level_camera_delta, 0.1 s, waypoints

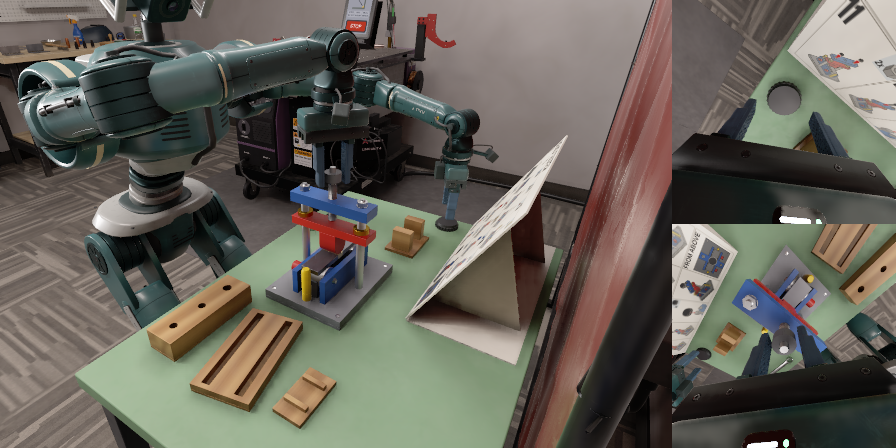R -2 287 683, 0 100 0, -93 0 -36, 37. L 285 467 930, 0 100 -1, -14 -1 -99, 75. Base. Camera 522, 1 49 87, 100 -1 0

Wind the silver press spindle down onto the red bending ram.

R500500500500425500500 L500499500500501500500 B501500500
